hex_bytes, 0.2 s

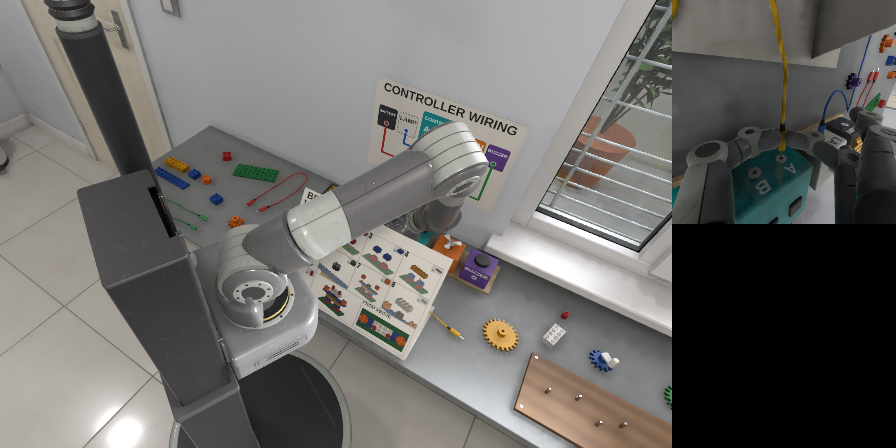R 162 949 823, -51 79 34, -67 -61 43, 3, tips 0 -16 159, 30 94 176, 0 11 161, -30 94 176. Base. Camera 992, 3 73 68, 100 -5 0

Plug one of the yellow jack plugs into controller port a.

7D87FE800800800800FFF800800800800800800800800800800800800800800800
